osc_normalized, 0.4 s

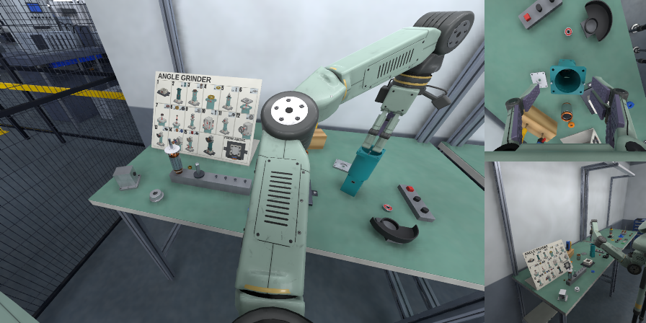R 789 -152 212, 0 0 -100, -94 35 0, 88. Base. Head 23 39. Camera 235 34 479, 71 31 -63, 39 -92 0

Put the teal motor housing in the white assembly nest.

[-0.020, -0.002, -0.206, -0.004, 0.005, -0.027, -0.47, 0.002, 0.001, 0.000, 0.000, 0.000]
